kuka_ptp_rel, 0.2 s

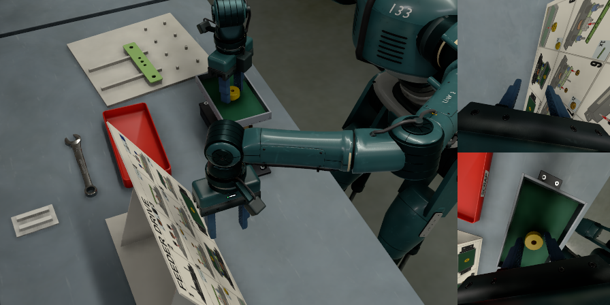R joints 106 40 -105 115 -80 81 133, 396 -134 142, -1 1 -100, -87 -50 1, 42. L joints 97 31 -97 65 -83 89 -61, 584 222 151, 0 -1 -100, 100 -8 0, 50. Torso joints 405. Base. Camera 933 973 1128, -31 -65 -69, -90 44 -2

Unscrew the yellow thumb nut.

R: PTP_REL {A1 0.25, A2 -0.08, A3 -0.25, A4 0.00, A5 0.21, A6 -0.14, A7 13.04}
R: GRIP(2.0)
